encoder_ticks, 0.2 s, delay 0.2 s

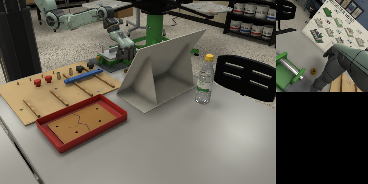R joints -9 30 78 -9 -72 14, 770 97 975, 0 0 -100, 100 -9 0, 80, tips 19 -12 148, 20 122 150, 8 53 90, -13 49 80. Torso joints 750. Base. Camera 1517 -847 1502, -50 70 -51, 81 59 1
1947,2390,2941,1948,1224,2205,80,19,-12,148,20,122,150,8,53,90,-13,49,80,750,0,0,2048

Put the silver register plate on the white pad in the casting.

1943,2374,2936,1944,1245,2211,57,19,6,149,19,108,150,8,52,90,-13,48,79,750,0,0,2048
